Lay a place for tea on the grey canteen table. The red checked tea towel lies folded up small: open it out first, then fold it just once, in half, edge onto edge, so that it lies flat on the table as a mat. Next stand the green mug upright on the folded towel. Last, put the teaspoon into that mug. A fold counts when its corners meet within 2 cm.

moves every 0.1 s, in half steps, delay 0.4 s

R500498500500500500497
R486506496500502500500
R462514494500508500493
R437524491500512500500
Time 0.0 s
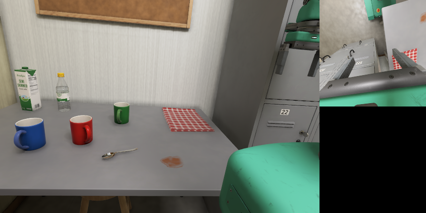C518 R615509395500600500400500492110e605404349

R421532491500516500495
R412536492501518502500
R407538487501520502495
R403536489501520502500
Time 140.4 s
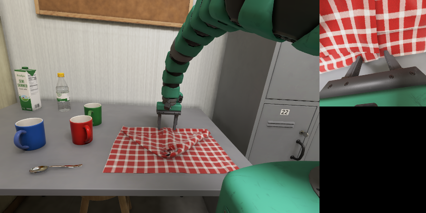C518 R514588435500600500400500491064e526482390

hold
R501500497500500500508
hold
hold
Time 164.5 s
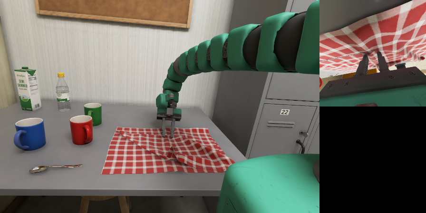C518 R514588415499577436600501499021e534503411

hold
R501498497
hold
hold
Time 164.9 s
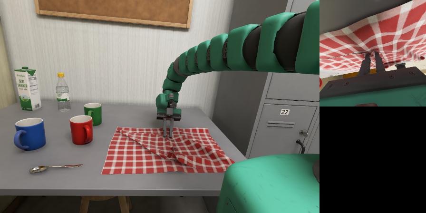C518 R513588415499577436600501499014e534503411

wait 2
R500500496
R500500496500500500495
hold
R499500498500500500493
hold
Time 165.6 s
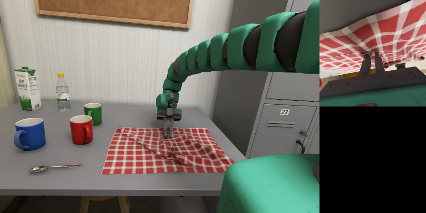C518 R514588415499577436600501499013e534503411

hold
hold
hold
hold
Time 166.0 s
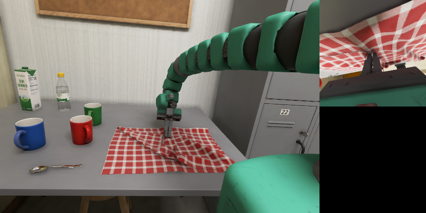C518 R514588415499577436600501499004e534503411

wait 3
R499494498
R498488497
R496480493500500500495
R495474491
R492470491
R492468491
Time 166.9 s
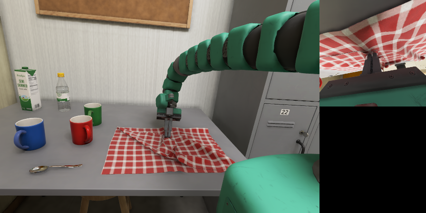C518 R513587415499577436600501499003e534503411

R494478494
hold
hold
hold
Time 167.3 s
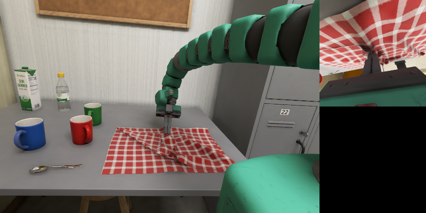C518 R512582413499577436600501499002e533497411

hold
hold
R487484486507504500500
R477470472515508498500
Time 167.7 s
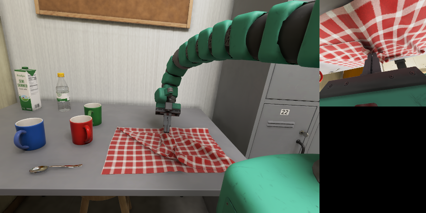C518 R512581412499576436600501499002e533495410

R474462464520510495500
R475466466523514496500
R478470471526518496500
R482474478529518494500
R481476479528518493500
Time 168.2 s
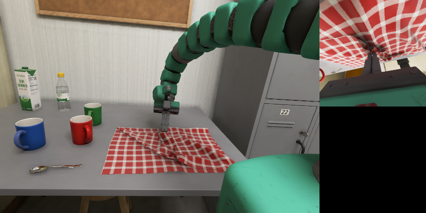C518 R509577409497581441600500495002e531486408

R480476477528520493500
R481476479529520494500
R481478479529518494500
R481478479528518493500
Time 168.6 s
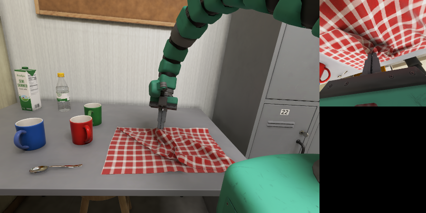C518 R504572403494591459598498483002e527467397

R482482478527520491500
R481484476526520489500
R482486478527520487500
R482486478526520485500
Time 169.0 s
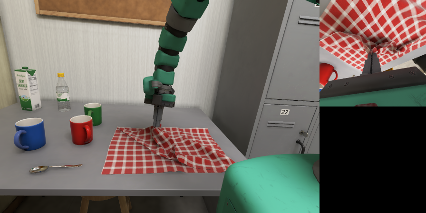C518 R500568398494598480595499468002e521454383

R482490478526518485500
R481492479526518485500
R481492479526520485500
R482494478524520486500
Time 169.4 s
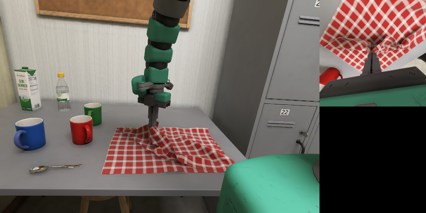C518 R496565394502600501589499454002e510447367

R482496478522520482500
R482498478521520481500
R483500475520520479500
R485502474520520479500
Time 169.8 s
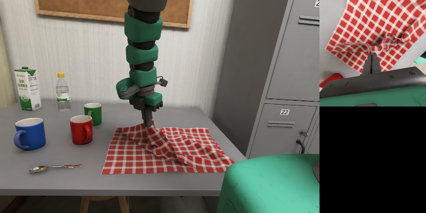C518 R492564389514597519581499442002e496449346

R480504474520520479500e476542470
R480506474518520480500e472534491
R480506474518520480500e473536505
R480508474518518480500e475542517
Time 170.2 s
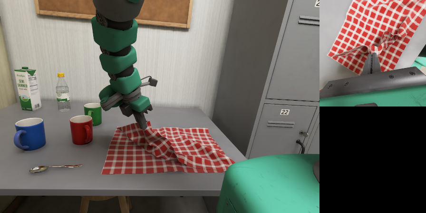C518 R489564384532590531572499431002e486459328

R480510474517518478500e473544530
R483514475513518479500e466550536
R480516474511518480500e465556535
R480516474511518480500e462564529
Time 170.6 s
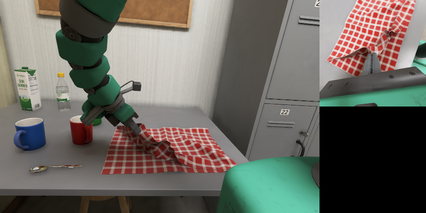C518 R485566378550578538561499421002e481468324

R480518477513518479500e457568525
R480518477513516479500e456576519
R483520475511516480500e456576507
R482518473509514481500e454570497
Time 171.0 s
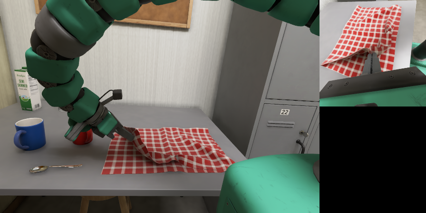C518 R480569373566565538551499414002e474478330

R482514473509512483500e450558485
R481514476506508487500
R483512475504506491500
R482506478503504494500
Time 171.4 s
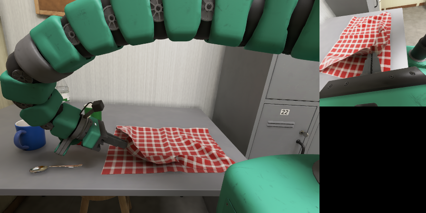C518 R476573368579551534539500408002e465493334

R485506483
R492502491499500498500
Re489498490
hold
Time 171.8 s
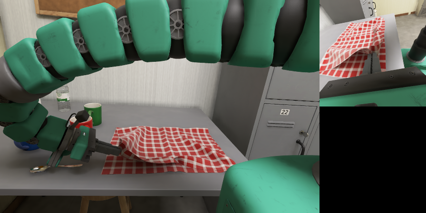C518 R473576363586542531533501406002e455503330

hold
R502500499
hold
hold
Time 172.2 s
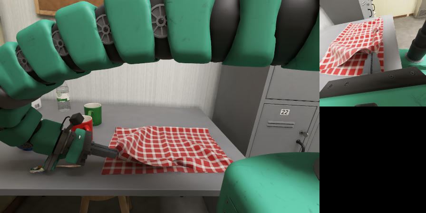C518 R471577361587540530533500406002e451505326

R502496499
hold
hold
hold
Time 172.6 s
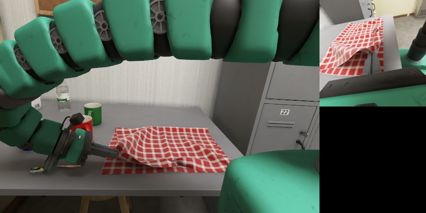C518 R471577361586541530533500406002e451505326

R498498501
R495498512501500502500
R493498523500498504500e495496503
R491498528499496505500e494492501
R491496524e497498502
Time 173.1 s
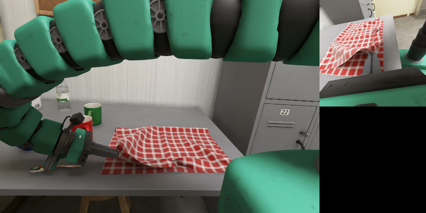C518 R472577361586541530533500406002e451504326

R496498516499496503500
hold
R500498500
hold
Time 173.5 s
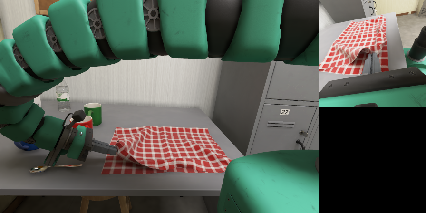C518 R470577366585543531534500406002e450504326

hold
hold
R500498500
R500500500
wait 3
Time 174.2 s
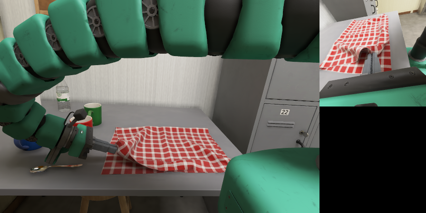C518 R469577367584544532536501407002e450504327

R497496499498500501532
R493494495
R478492490e489510481
R466490485e484520472
R469484486e488508475
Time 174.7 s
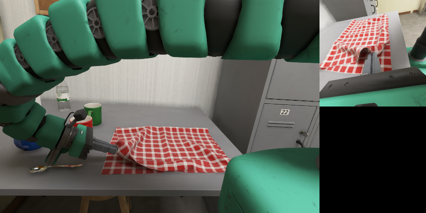C518 R469577368584544532536501407002e450504327

R482480492499502503500e493492483
R483478491498502504500e494484485
R484476493498502504500e493492476
R488476495499500503500
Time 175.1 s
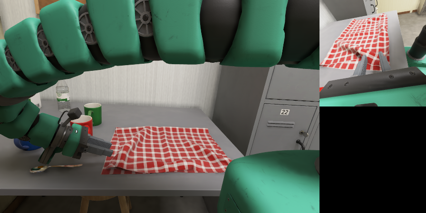C518 R465576366584544532536500407034e448505324

R496482498501500502500e497502476
R503494501
hold
hold
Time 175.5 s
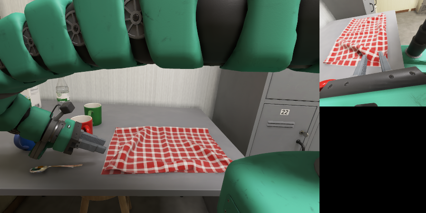C518 R461572364583547530534499406034e446504320

hold
hold
R504492511496502514526
R509484523491504528516
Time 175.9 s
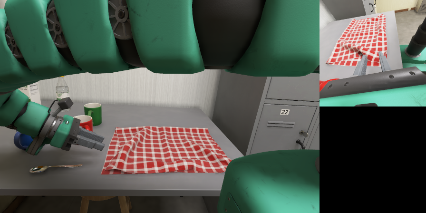C518 R461570364583548530534500406034e446503317

R511480526489506537500
R508482525489506537493
R511484531488506535500
R512490537488506535500
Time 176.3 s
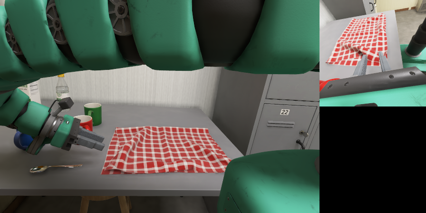C518 R461569365581551529534500406034e447500318

R511494535491506536500
R509496534492506537500
R509502532491506536500
R508502537493506536500
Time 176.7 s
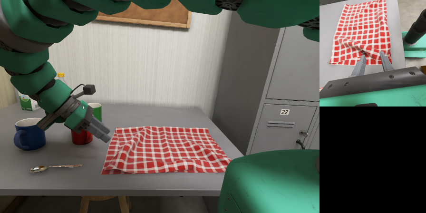C518 R463566371566572521529501404041e456479330

R510506536492506535500
R509504539491506536500
R510506541492506537500e587486558
R512506540493506536500
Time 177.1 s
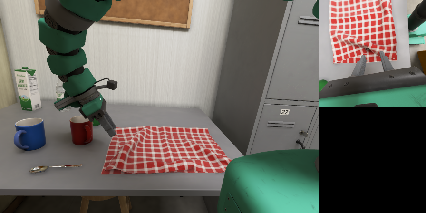C518 R465566379546588513525501403041e470466344

R512504540493506536500
R510504541494506534500
R508502525496504521500
hold
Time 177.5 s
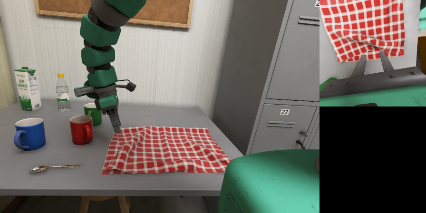C518 R467568388522597505520501402041e487461357

hold
hold
R498522517499492498500
R494546534499484498500
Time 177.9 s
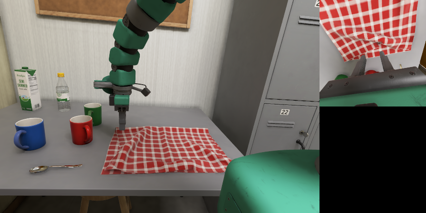C518 R469569395500600501516500401041e502460366

R491562545500480500500
R490562543500480500500
R493558532502486499500
R496550514
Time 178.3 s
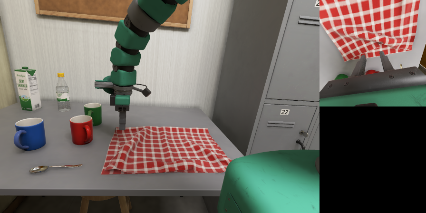C518 R469570396500600500518500402041e501462366

R498528504
R498518501
R500508500
R500504500
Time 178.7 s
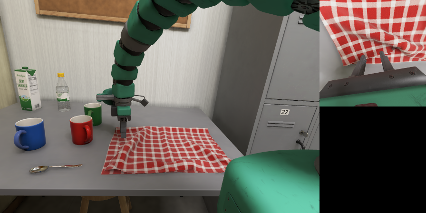C518 R467584405501600499530498405041e493476370

hold
hold
hold
hold
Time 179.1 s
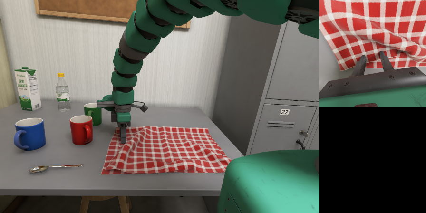C518 R467589405501600500531499405041e492480370

R494500501500506500500
R489500504500510500500
R485500506500512500500
R483500507500510500500
R488500503500506500500
hold
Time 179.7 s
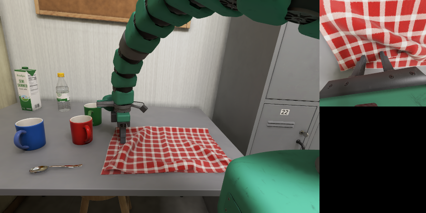C518 R466589406501600500528500404041e491481371

hold
hold
R498500497500500500493
R499500498
